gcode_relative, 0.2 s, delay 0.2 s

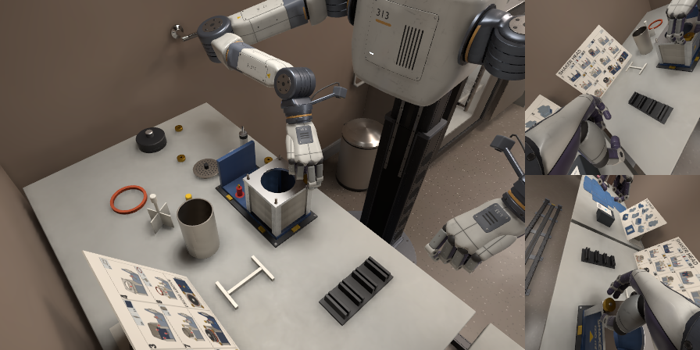R 418 5 1033, 0 0 -100, 54 84 0, 36, tips 15 21 125, 24 72 125, 7 73 125, -10 40 66, -22 39 60. L 433 354 1098, 0 0 -100, -88 48 0, 20, tips 17 -23 106, 17 -72 108, 6 -44 74, -10 -40 66, -22 -39 59. Base. Camera 907 404 1678, -46 -53 -71, -73 68 -3

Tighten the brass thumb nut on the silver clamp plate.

T1 G91 G1 X0.0 Y0.0 Z0.0 A0.0 B0.0 C0.0 S26.0
T1 M100 (thumb) -0.4 7.0 -0.2
T1 M100 (index) 0.0 -5.0 0.0
T1 M100 (middle) 0.0 -4.6 -0.4
T2 G91 G1 X0.0 Y0.0 Z0.0 A0.0 B0.0 C0.0 S19.8
